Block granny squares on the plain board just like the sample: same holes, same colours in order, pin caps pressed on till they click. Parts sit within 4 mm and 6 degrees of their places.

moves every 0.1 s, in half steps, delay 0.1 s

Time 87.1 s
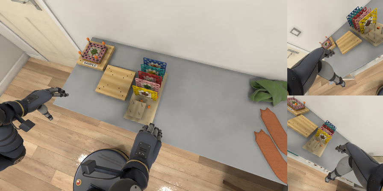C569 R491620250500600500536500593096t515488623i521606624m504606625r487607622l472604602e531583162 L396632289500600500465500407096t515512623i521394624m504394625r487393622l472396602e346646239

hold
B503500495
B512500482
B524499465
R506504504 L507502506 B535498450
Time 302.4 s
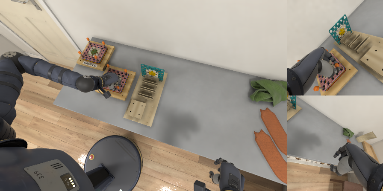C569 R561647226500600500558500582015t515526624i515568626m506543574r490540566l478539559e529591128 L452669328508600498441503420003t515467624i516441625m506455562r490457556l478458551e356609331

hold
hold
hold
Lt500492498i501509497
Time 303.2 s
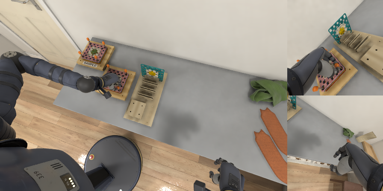C569 R561647226500600500558500582015t515526624i515568626m506543574r490540566l478539559e529591128 L452670328508600498441503420004t514467624i516440626m506455562r490457556l478458551e356609331

Lt500504500i499496500
Lt500507500i499493500m500500502r500501502l500500502
Lt500505500m500501507r500502506l501502505
Lt501503500m500501505r500502504l501503505
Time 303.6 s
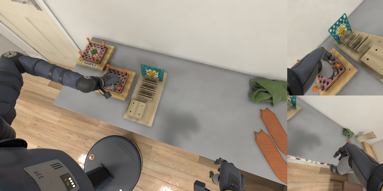C569 R561647226500600500558500582015t515526624i515568626m506543574r490540566l478539559e529591128 L452670328508600498441503420011t514471624i515435626m506455563r490457556l478458551e356609331

Lt501501500m500501507r500502507l501502505
Lm500499504l500500503
Lm500499504r500501505l500500503
Lm500500502
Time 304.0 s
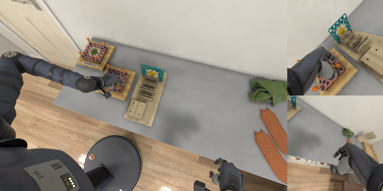C569 R561647226500600500558500582015t515526624i515568626m506543574r490540566l478539559e529591128 L452670328508600498441503420016t515474624i515431626m506456571r490460564l478460558e356609331

Lm500500502
hold
Lm500500502
Lt500497501i500504500
L500502503t500497500i500505499
L501502504t500492499i501510498m500500498r500499498l501500499
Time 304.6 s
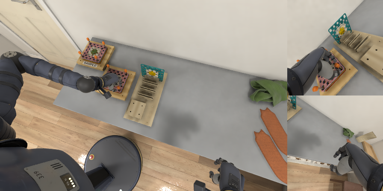C569 R561647226500600500558500582015t515526624i515568626m506543574r490540566l478539559e529591128 L452670328508600498441503420014t515474625i515433626m507456574r490460566l478461559e356609331

L501502504t500495500i500506500m499500500r500499500l500500501
Li500503500m500500501
Lt500501501i500499501r500500501
Lt500496498i500504498m500501500l500500499
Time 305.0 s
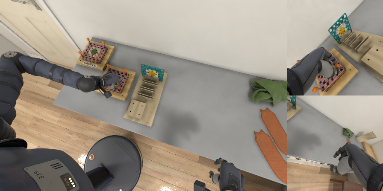C569 R561647226500600500558500582015t515526624i515568626m506543574r490540566l478539559e529591128 L452671328508600498441503420006t515469624i515439625m506456574r490459566l478461559e356609331

Lt501487496i502512496m500500497r500500497l501500497
Lt502482494i503517494
Lt501484495m500500497l501499497
Lm500500497r500500497l501500498
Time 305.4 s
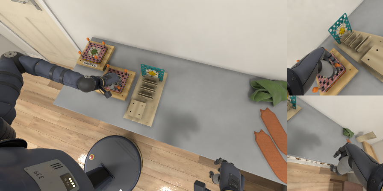C569 R561647226500600500558500582015t515526624i515568626m506543574r490540566l478539559e529591128 L452671328508600498441503420002t516466624i516441624m506456572r490459564l479461557e356609331

L499502498m500500497l500500498
L499504498m500500497r500500497l500500498
L499506498m500500497r499500497l500500498
L499506498
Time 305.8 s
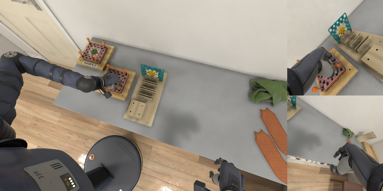C569 R561647226500600500558500582015t515526624i515568626m506543574r490540566l478539559e529591128 L452671328508600498441503420002t515466624i517442625m506456568r491460561l479460555e356610330

L499506498t502485495m500500497r500499497l500499498
L499508498
Lm500500497r500499498l500499498
hold
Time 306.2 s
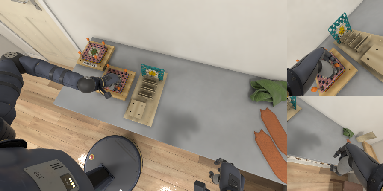C569 R561647226500600500558500582015t515526624i515568626m506543574r490540566l478539559e529591128 L452672328508600498441504420002t515466624i517442625m507456565r490459558l479459552e356610330

Lm500499498r499499499l500499499
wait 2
L498502501t502487496i501513496r500499499
L498498501t502490497i501509497
L500496500t501497499i501503499
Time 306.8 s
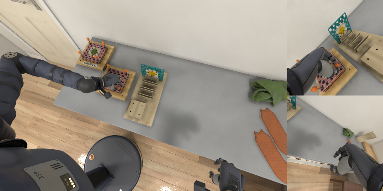C569 R561647226500600500558500582015t515526624i515568626m506543574r490540566l478539559e529591128 L451672328508600498441503420003t515466624i516441625m507455563r490458556l478458551e356610330

L502494499t500501500i501500500r500501500
L502494499t499502500i500498500
Lt500503500i500497500
Lt500504500i500496500
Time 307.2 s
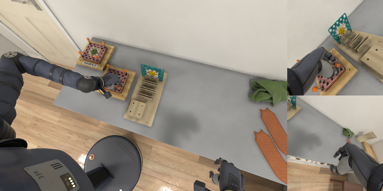C569 R561647226500600500558500582015t515526624i515568626m506543574r490540566l478539559e529591128 L452671328508600498441503420006t515469624i516439625m507455563r490458556l478458551e356610331

Lt500505500i500494500m500501505r500501502l501502502
Lt500505500i499494500m500500506r500501506l500501503
Lm500500506r500501505l501502506
L500492500m500500506l500500504
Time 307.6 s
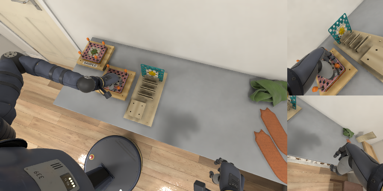C569 R561647226500600500558500582015t515526624i515568626m506543574r490540566l478539559e529591128 L452671328508600498441503420015t515474624i516432625m507456568r490460561l478460554e356609331

L499470498m500500502r500500502
L502444496t500508500i500492500m500500502r500500502l500500502
L512422492t500516500i500484500m500500502r500500502
L522412486501500504500t500523500i500477500m500501503r500500502e531468518
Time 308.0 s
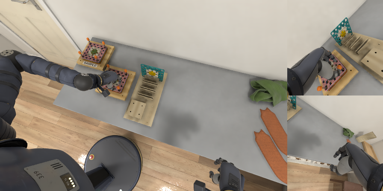C569 R561647226500600500558500582015t515526624i515568626m506543574r490540566l478539559e529591128 L452660327508600498441504419025t515481624i516425625m507456572r490460563l478460558e356606331

L531420478502502509500t500526500i500474500r500500502l500500501
L536434474501502510500t500523499i500477498r500500502
L533450477501502510500t500516499i500486498l500500501
L525464483501502507500r500500501
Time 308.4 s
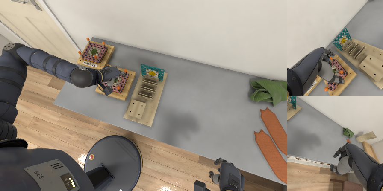C569 R561647226500600500558500582015t515526624i515568626m506543574r490540566l478539559e529592128 L459645322502600499440501420069t515510624i515396624m507457574r490460565l478460559e368601335

L515478490
L509488495501500502500l501501501
L504494499501500502500
hold
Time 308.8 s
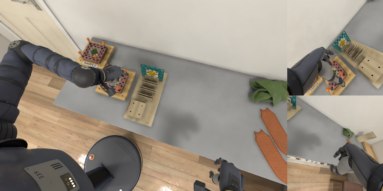C569 R561647226500600500558500582015t515526624i515568626m506543574r490540566l478539559e529592128 L461642321500600500439500420071t515512623i515394624m507457574r490460566l479461560e373600336

L500500500
hold
hold
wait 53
L494512505500482500500t500491502i500509502
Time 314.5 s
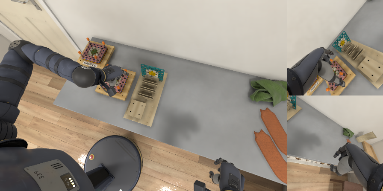C569 R561647226500600500558500582015t515526624i515568626m506543574r490540566l478539559e529592128 L461642321500600500439500421072t515512623i515394624m507457574r490460566l479461560e373600336

L486524512502462499500t500483502i500517502
L481536514503448500500t500484501i500516501
L478540514503442500500t500488500i500512500e534522497
L478544517503438500500t500490500i500511500e534522497
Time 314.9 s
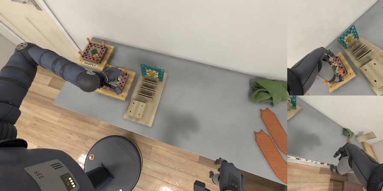C569 R561647226500600500558500582015t515526624i515568626m506543574r490540566l478539559e529592128 L458648323500600501465501406047t515496625i515411625m507457574r490460566l479461560e376603336

L478544517503438500500t500487500i500512500e534518497
L476544515503440500500t500487500i500512500e531504499
L478542514503446500500t500490500i500511500e530492501
L485542510503460500500t500492500i500505500e523492502
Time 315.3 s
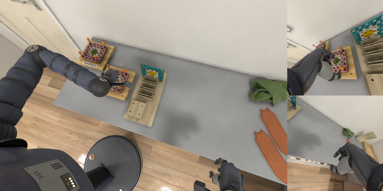C569 R561647226500600500558500582015t515526624i515568626m506543574r490540566l478539559e529591128 L453657327500600503509503400027t515483625i515424626m507457574r490460566l479461560e383606335

L491542508501474502500t500499500i500504500e517494501
L497542503500488500500t500497500e514492501
L498540501t500497499i500506499l500500499e511492501
L499532498t500498500i500501500e507500499
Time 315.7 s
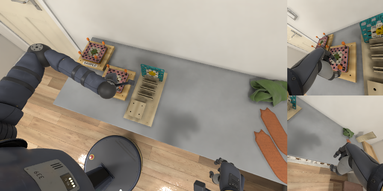C569 R561647226500600500558500582015t515526624i515568626m506543574r490540566l478539559e529592128 L452667328499600504525504403019t515478625i515430625m507457574r490460566l479461560e388604335

L500524497e504504499
L502514499e506506498
L500504500
hold
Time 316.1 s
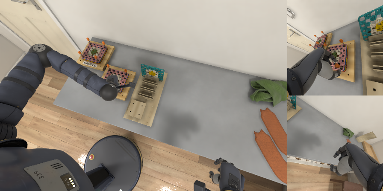C569 R561647226500600500558500582015t515526624i515568626m506543574r490540566l478539559e529591128 L452671328499600504525504403018t515477625i516431626m507457574r490460566l479461559e388605335

hold
Lt500495500i500504500
Lt500495499i500505499
Lt500496500i500503500
Lt500495499i500505499
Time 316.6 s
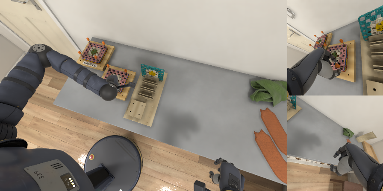C569 R561647226500600500558500582015t515526624i515568626m506543574r490540566l478539559e529592128 L452671328499600503525504403012t515473624i516434625m507457574r490460566l479461559e388605335

Lt501491498i501509498m500500497r500500497l500499498
Lt500496500i500504500m499500500r500500501l500500501
Li500502501r500500501l500500501
Li500499500r500500501
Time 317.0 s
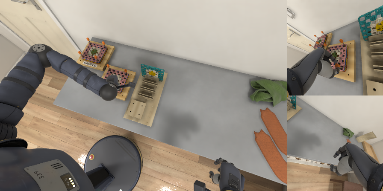C569 R561647226500600500558500582015t515526624i515568626m506543574r490540566l478539559e529592128 L452671328499600503525504403005t516468624i516438625m506457573r490460566l479461559e388605335

Lt500493498i501507498m500500498r500500498l500500498
Lt501487495i502513495m501500497r500500497l501500497
Lt501486495r500500497
Lt501485495i502514495m500500497r500500497l501499497
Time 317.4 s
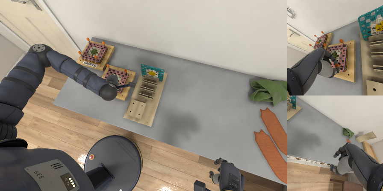C569 R561647226500600500558500582015t515526624i515568626m506543574r490540566l478539559e529592128 L452671328499600503525504403002t515466623i516440624m506457571r490460564l479461557e388605335

L499500498t501486496m500500497r500500497
Lm500500497r500500497l501500498
Lt501489497i501511496m500500497r500500497l500500498
Lt501494498i500506498m500500497l500500498
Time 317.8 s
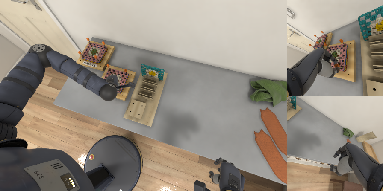C569 R561647226500600500558500582015t515526624i515568626m506543574r490540566l478539559e529592128 L452671328499600503525504403002t515466624i516441624m507457568r490460561l479460555e388605335

L500502500t501496499i500505499m500500497r500499497l500500498
L501504502m500500497l500499498
L501506502t501495499m500499498
L501508502t501494498i501506498r499499499
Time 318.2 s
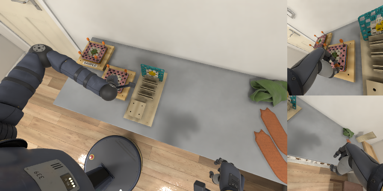C569 R561647226500600500558500582015t515526624i515568626m506543574r490540566l478539559e529592128 L452671328499600504525504403003t515467624i516440625m507457564r490459558l479460552e388605335

L501510502t501492498i501508498m500499499l500499499
L500508500t501490497i501509497r500499499
L498506501t500493498i501507498r500499499
Lt500492498i501508497
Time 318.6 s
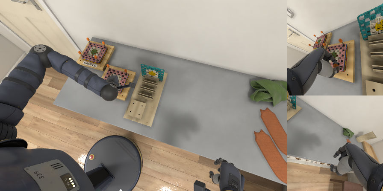C569 R561647226500600500558500582015t515526624i515568626m506543574r490540566l478539559e529592128 L452672328499600504525504403002t516465623i516442624m507455563r490458556l478459551e388606335

Lt501490497i502510496r500499499
Lt501489497i502511496
Lt501487496i502512496
L499502498
L497498500t501486495i502513495
L498494501t500492497i501508497
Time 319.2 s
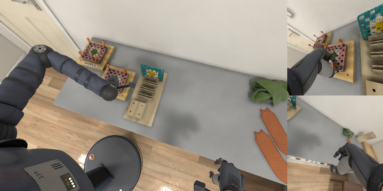C569 R561647226500600500558500582015t515526624i515568626m506543574r490540566l478539559e529592128 L452672328499600504525504403001t516465623i516442624m507455563r490457556l478458551e388606335

L498494501t500499500i500502500
L500492500t500501500i500499500
Lt500502500i500498500
Lt500503500i500497500
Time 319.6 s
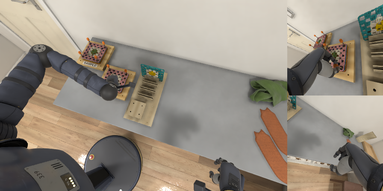C569 R561647226500600500558500582015t515526624i515568626m506543574r490540566l478539559e529592128 L452671328499600503525504403003t515466624i516441625m507455563r490457556l478458551e388605335

Lt501507500i500493500m500500502r500501502l500501501
Lt500508500i499492500m500501505r500503503l501502503
Li499493500m500501504r500502506l500502505
Lt499504501m500501507r500501504
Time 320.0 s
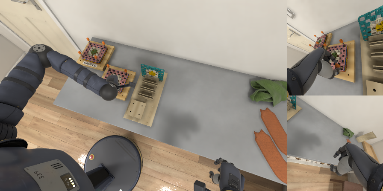C569 R561647226500600500558500582015t515526624i515568626m506543574r490540566l478539559e529592128 L452671328499600503525504403012t516472624i516435625m507456565r490459557l478460552e388605335

Li500498501m500502504r500500503
Lm500501504r500500502l501500502
Lm499500502r500500502l501500502
Lr500500502
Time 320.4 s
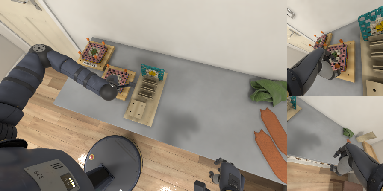C569 R561647226500600500558500582015t515526624i515568626m506543574r490540566l478539559e529592128 L452671328499600503525504403017t515476625i515430626m507458572r490460562l478461557e388605335

L500484500m500499502r500500502l500500502
L502456499m500499502r500500502e501472504
L499434490500508500500t500508500i499492500r500500502l500500502e498438510
L492422475498520501500t500517500i499484500e497412508
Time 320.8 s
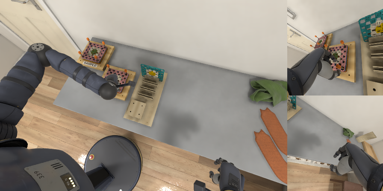C569 R561647226500600500558500582015t515526624i515568626m506543574r490540566l478539559e529591128 L452665328499600503525503403018t515476625i515430626m506457574r490460565l479461559e388599336

Re499500498 L486424462498534501500t500524500i500476500e481414506
L482430449496546501500t500527499i500475499e463438503
L481444448496550501500t501522498i501479498e462458499
L483454453496544501500t500513498
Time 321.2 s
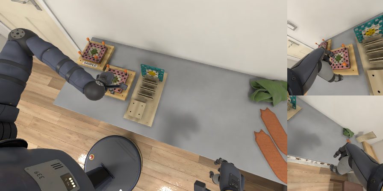C569 R561647226500600500558500582015t515526624i515568626m506543574r490540566l478539559e529592128 L450651320500600502502502400053t515499625i515406626m506456574r490460566l479461560e384586337

L488466462497534500500
L492480473497524500500
L495488485498514501500
hold
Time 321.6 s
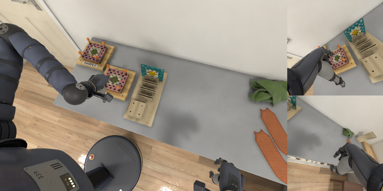C569 R561647226500600500558500582015t515526624i515568626m506543574r490540566l478539559e529591128 L447643312500600500474500403071t515512623i515396624m506456574r490460566l479461560e377582336

hold
L500500500
hold
hold
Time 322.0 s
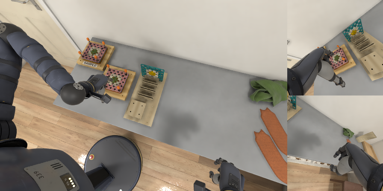C569 R561647226500600500558500582015t515526624i515568626m506543574r490540566l478539559e529591128 L446642311499600500473500404071t515512623i515396624m506456574r490460566l479461560e377581336

hold
hold
hold
hold
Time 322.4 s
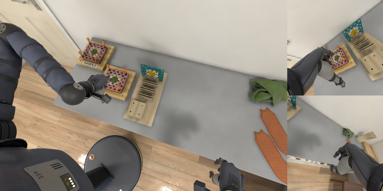C569 R561647226500600500558500582015t515526624i515568626m506543574r490540566l478539559e529591128 L446642311499600500473500404071t515512623i515396624m506456574r490460566l479461560e377581336

hold
hold
hold
hold
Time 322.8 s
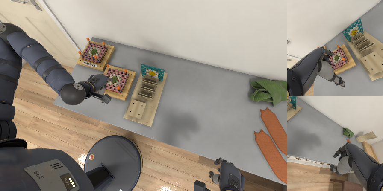C569 R561647226500600500558500582015t515526624i515568626m506543574r490540566l478539559e529591128 L446642311499600500473500404071t515512623i515396624m506456574r490460566l479461560e377581336

done
